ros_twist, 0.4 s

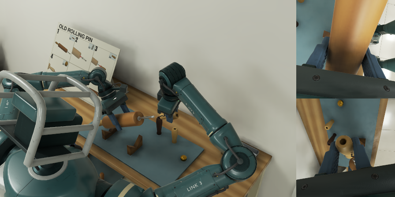R 436 -155 1163, 25 9 -96, -97 0 -25, 25. L 463 59 1008, -9 -57 -82, -99 15 0, 54. Base. Camera -371 -533 1957, 67 39 -63, 50 -87 -1

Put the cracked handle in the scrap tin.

right_twist: {linear: {x: 0.089, y: -0.120, z: -0.058}, angular: {x: 0.29, y: 0.03, z: -0.25}}
right_gripper: {position: 0.000}
left_twist: {linear: {x: 0.000, y: 0.000, z: 0.000}, angular: {x: 0.00, y: 0.00, z: 0.00}}
left_gripper: {position: 0.044}
cmd_vel: {linear: {x: 0.000, y: 0.000}, angular: {z: 0.000}}
